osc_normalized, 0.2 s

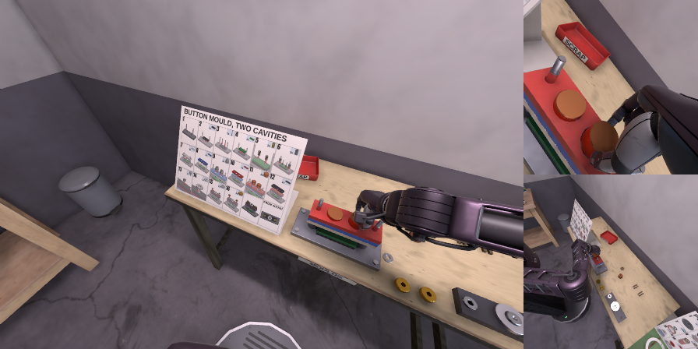R 462 -82 133, 0 0 -100, 96 29 0, 22, tips 12 15 104, 12 61 105, 5 38 53, -8 35 47, -18 35 42. Base. Camera 124 32 558, 63 30 -72, 43 -90 0

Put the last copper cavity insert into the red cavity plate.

[-0.006, 0.003, -0.006, 0.000, 0.000, 0.000, 0.82, 0.000, 0.000, 0.000, 0.000, 0.000, 0.000, 0.000, 0.000, 0.000, 0.000, 0.000, 0.000, 0.000, 0.000, 0.000, 0.000, 0.000, 0.000]
